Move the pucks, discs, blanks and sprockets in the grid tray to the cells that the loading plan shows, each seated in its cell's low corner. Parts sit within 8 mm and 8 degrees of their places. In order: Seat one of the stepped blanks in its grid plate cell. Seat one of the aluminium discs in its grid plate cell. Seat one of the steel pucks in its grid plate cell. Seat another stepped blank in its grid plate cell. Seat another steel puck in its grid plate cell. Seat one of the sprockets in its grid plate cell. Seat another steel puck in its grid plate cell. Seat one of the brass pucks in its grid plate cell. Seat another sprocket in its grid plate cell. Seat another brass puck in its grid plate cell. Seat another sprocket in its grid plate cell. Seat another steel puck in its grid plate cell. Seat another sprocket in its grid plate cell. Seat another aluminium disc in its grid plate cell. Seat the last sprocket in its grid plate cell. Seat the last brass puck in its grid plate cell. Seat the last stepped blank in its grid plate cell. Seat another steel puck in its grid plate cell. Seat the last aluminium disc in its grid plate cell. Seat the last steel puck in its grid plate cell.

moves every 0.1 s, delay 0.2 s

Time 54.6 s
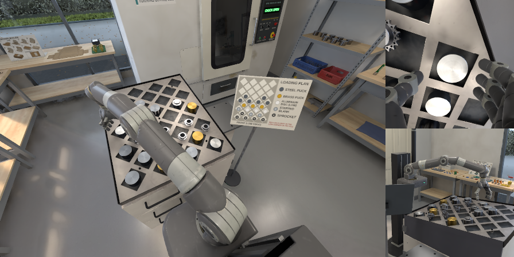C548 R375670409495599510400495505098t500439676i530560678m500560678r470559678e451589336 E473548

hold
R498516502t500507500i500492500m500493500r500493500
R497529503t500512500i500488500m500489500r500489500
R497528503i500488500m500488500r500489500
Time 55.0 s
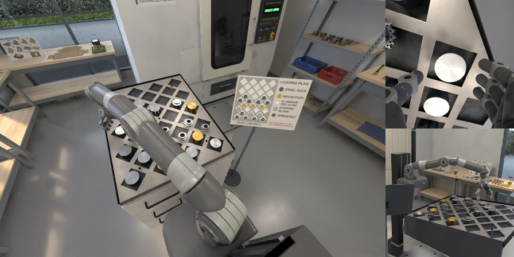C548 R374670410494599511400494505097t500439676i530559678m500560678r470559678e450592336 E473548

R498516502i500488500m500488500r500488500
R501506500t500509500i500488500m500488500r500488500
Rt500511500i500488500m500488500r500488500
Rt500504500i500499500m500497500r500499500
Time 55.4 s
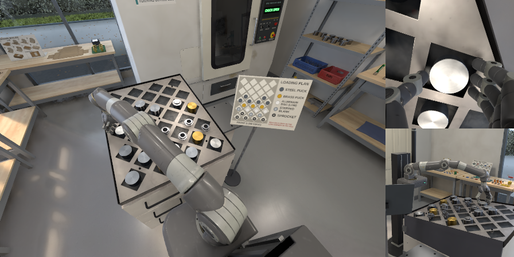C548 R373680411495599511400494505073t500450676i530544678m500546678r470546678e449597337 E473548

Rt500514497i500497499m500491498r500497498
Rt500525495i500492498m500485497r500492498
R499500500t500529493i500489497m500482496r500489497
R499497500t500530493i500487498m500475496r500487498
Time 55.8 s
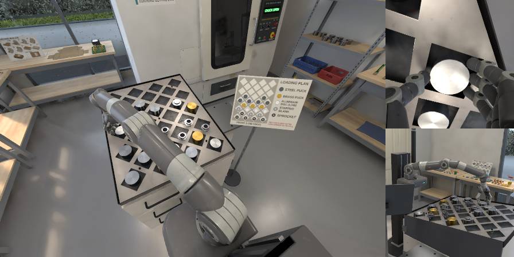C548 R373681411495599511400494505070t500453676i530538677m500546678r470538677e449596337 E473548

R500492500
R500484500m500474496
R500473500
R502467499
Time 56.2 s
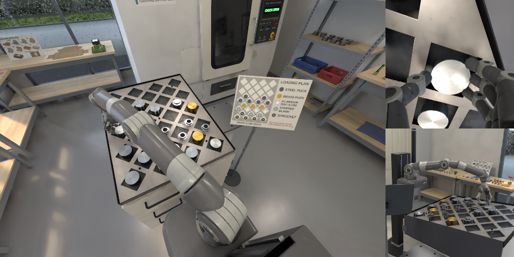C548 R373678411494599511400494505068t500455676i530535678m500546679r470536677e449596337 E473548

R511471496
R520479491
R527487489
R533494487
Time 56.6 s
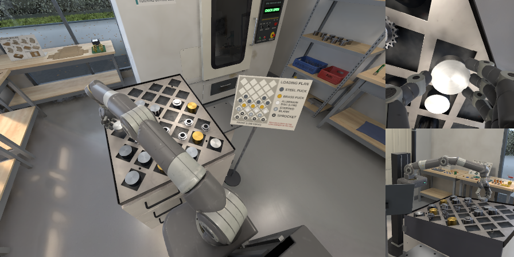C548 R376667410494599511400494505068t500455676i530535678m500546679r470536678e451588336 E473548

R537499486
R541500484
R545501483
R547502482
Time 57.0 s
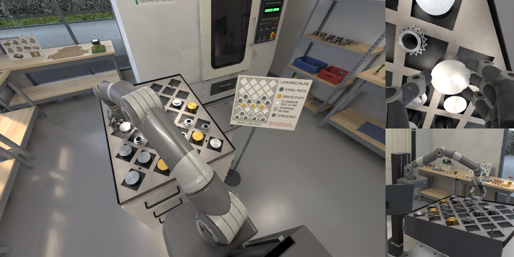C548 R394666403494599511400493505068t500455676i530535678m500546679r470536678e464563330 E473548

R548503483
R548503483
R548503483
R547503482
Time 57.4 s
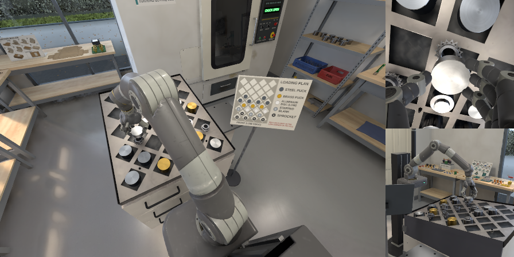C548 R412667396494599511400493505068t500455676i530535678m500546679r470536678e473552325 E473548

R546504483
R537508487
R525514492
R512521497
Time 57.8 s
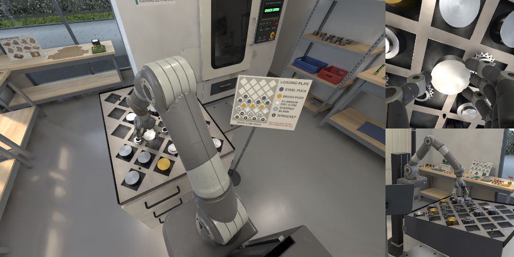C548 R434670389494599511400493505068t500455676i530535678m500546679r470536678e486541319 E473548

R503524501
R499523502
R499520501
R501515499
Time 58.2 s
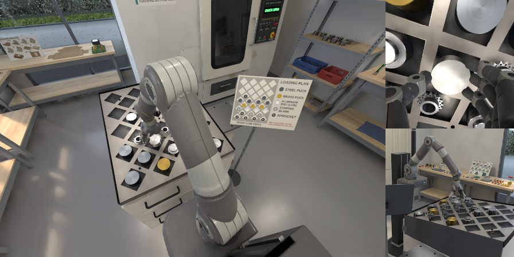C548 R437681388495599511400494505068t500455676i530535678m500546679r470536678e484544323 E473548

R502510496
R502506496
R502503496
R502501498
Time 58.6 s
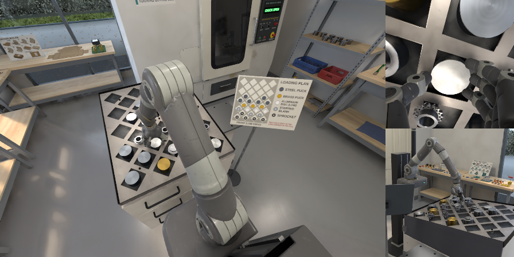C548 R437686387495599511400494505068t500455676i530535678m500546679r470536678e483546325 E473548

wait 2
R502501499t500516497i500493499m500485498r500493499
R502500499t500502500i500499500m500499500r500499500
Rt500499500i500501500m500501500r500501500
R502497499t500497500i500502500m500502500r500502500
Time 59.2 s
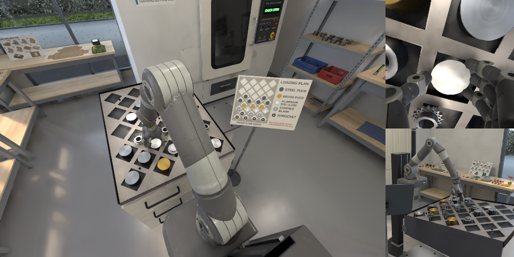C548 R437687387494599511400493505071t500454676i530536678m500548679r470537678e483546325 E473548

R503483497t500497500i500503500m500503500r500503500
R501469495t500493500i500510500m500506500r500510500
R490470491t500486500i500521500m500514499r500520500
R476480488t500488500i500518500m500510499r500517500
R462489485m500504500
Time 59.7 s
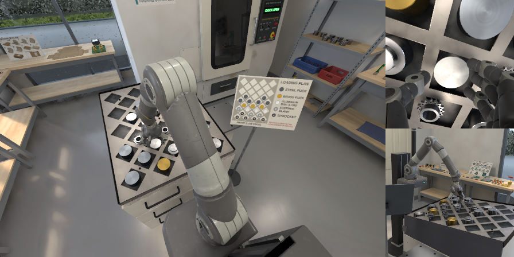C548 R437679386494599511400494506077t500451676i530540678m500552679r470542678e485543321 E473548

R455494482t500497500m500498500e477506490
R453498480
R452499481
R452500481
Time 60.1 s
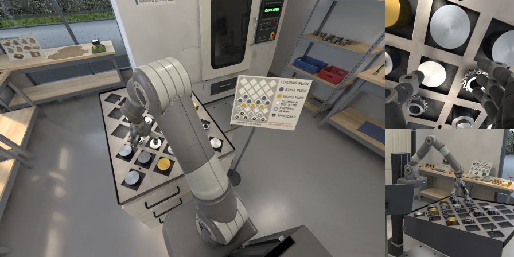C548 R423673379495599511400494505097t500440676i530558678m500560678r470558678e479542316 E473548

R454500482
R464504485
R475508491
R488506497
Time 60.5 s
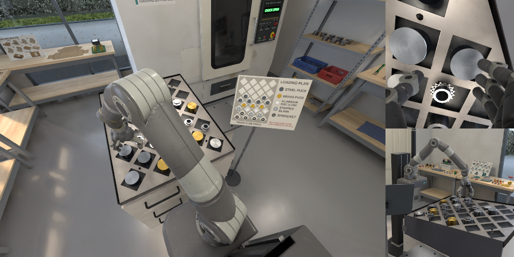C548 R402673371495599511400494506096t500440676i530558678m500559678r470558678e469547314 E473548

R497502499
hold
hold
R498513503t500505500i500496500m500496500r500496500
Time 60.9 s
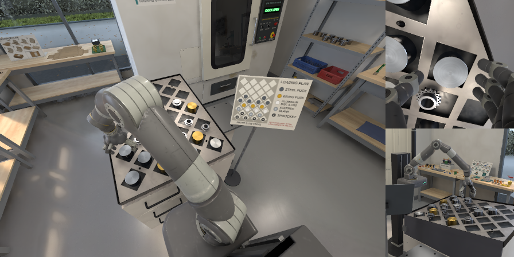C548 R395675368495599511400494506096t500440676i530558678m500559678r470558678e464550313 E473548

R497524505t500513500i500488500m500488500r500488500
R498523504t500512500i500488500m500488500r500488500
R499513502t500509500i500488500m500488500r500488500
Rt500511500i500488500m500488500r500488500
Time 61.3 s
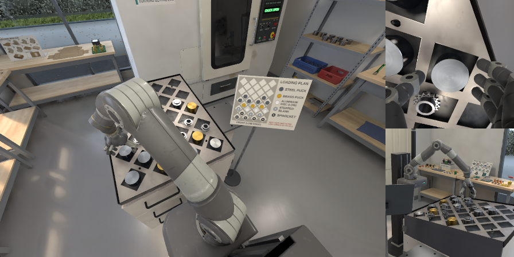C548 R394682369495599511400494505082t500447676i530551678m500552678r470551678e462554316 E473548

R500500500t500499500i500488500m500499500r500488500
Rt500500499i500499500m500499500r500498500
Rt500511498i500499499m500493499r500499499
Rt500524496i500494498m500487498r500494498
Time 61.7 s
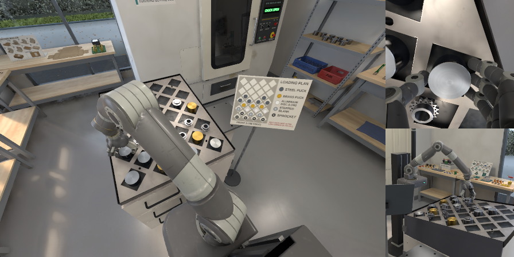C548 R394684370495599511400494506072t500451676i530537678m500546679r470537678e461555316 E473548

Rt500531493i500488497m500483497r500488497
R499498500i500490498m500482497r500490498
R499497500t500531492i500489498m500477496r500487498
R499494500
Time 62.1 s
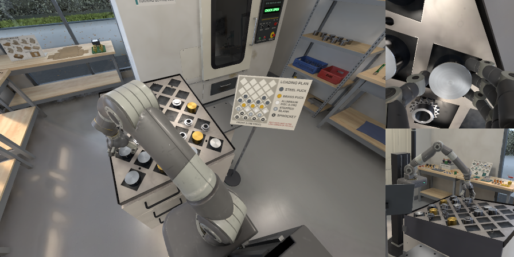C548 R394684370495599511400494505069t500454676i530535677m500546678r470537677e461555317 E473548

R499487500
R499479500i500490498
R499469500m500479497
R500458501
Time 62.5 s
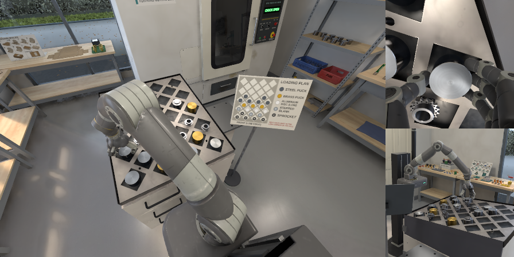C548 R395683369495599510400494505068t500455676i530534677m500546678r470536678e462554316 E473548

R496460510
R491468521
R486478532
R481483539
